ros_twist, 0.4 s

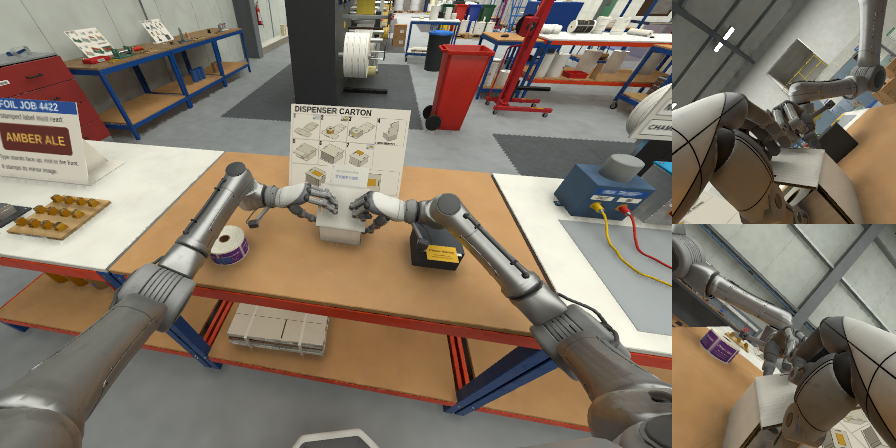R 642 -101 950, 29 67 -68, 15 67 73, 38, tips 9 -8 131, 23 45 69, 7 47 80, -11 43 71. L 675 -30 953, -6 -79 -61, 26 58 -77, 68, tips 11 -2 133, 24 -86 135, 7 -86 135, -7 -84 134. Base. Camera 139 -9 1427, 72 -7 -69, -9 -100 0

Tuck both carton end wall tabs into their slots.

right_twist: {linear: {x: 0.002, y: 0.006, z: 0.000}, angular: {x: 0.00, y: 0.00, z: 0.00}}
right_gripper: {position: 0.036}
right_thumb: {thumb_x: 0.000, thumb_y: 0.000, thumb_z: 0.000}
right_index: {index_x: 0.000, index_y: 0.000, index_z: 0.000}
right_middle: {middle_x: 0.000, middle_y: 0.000, middle_z: 0.000}
right_ring: {ring_x: 0.000, ring_y: 0.000, ring_z: 0.000}
left_twist: {linear: {x: -0.002, y: -0.004, z: -0.001}, angular: {x: 0.00, y: 0.00, z: 0.00}}
left_gripper: {position: 0.067}
left_thumb: {thumb_x: 0.000, thumb_y: 0.000, thumb_z: 0.000}
left_index: {index_x: 0.000, index_y: 0.000, index_z: 0.000}
left_middle: {middle_x: 0.000, middle_y: 0.000, middle_z: 0.000}
left_ring: {ring_x: 0.000, ring_y: 0.000, ring_z: 0.000}
cmd_vel: {linear: {x: 0.000, y: 0.000}, angular: {z: 0.000}}
